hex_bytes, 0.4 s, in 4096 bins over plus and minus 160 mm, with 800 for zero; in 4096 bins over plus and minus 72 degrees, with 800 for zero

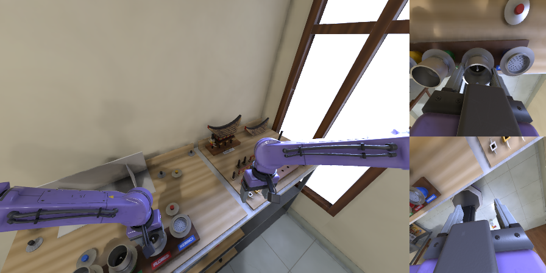R 178 469 291, 0 100 0, 98 0 18, 74. L -187 580 202, 0 100 0, 94 0 33, 59. Base. Camera 715, 0 58 81, 100 0 0

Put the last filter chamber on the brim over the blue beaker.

80080080080080080037380280177C800800800377800800800
